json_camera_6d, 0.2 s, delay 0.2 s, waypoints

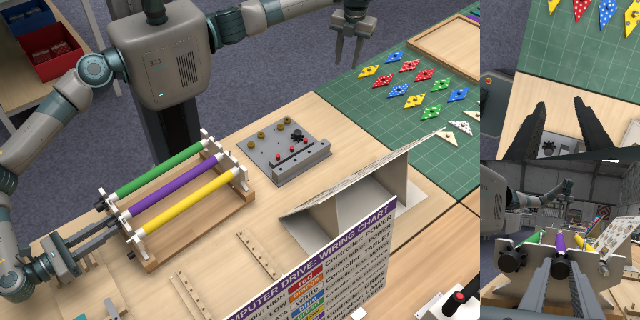R -344 174 1096, 78 -50 37, 62 57 -53, 28. L 350 -321 1354, 6 64 76, 86 36 -37, 45. Base. Camera 1902, -6 -65 -76
{"right": {"position": [-0.344, 0.174, 1.096], "rotation": [-0.057, -0.645, -0.762, 0.622, 0.574, -0.532], "gripper": 0.028}, "left": {"position": [0.350, -0.321, 1.354], "rotation": [0.509, -0.675, 0.533, 0.859, 0.359, -0.366], "gripper": 0.045}, "base": [0.000, 0.000, 0.000]}

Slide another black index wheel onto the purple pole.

{"right": {"position": [-0.343, 0.174, 1.097], "rotation": [-0.044, -0.651, -0.758, 0.619, 0.577, -0.532], "gripper": 0.042}, "left": {"position": [0.350, -0.321, 1.354], "rotation": [0.515, -0.666, 0.540, 0.855, 0.363, -0.369], "gripper": 0.045}, "base": [0.000, 0.000, 0.000]}
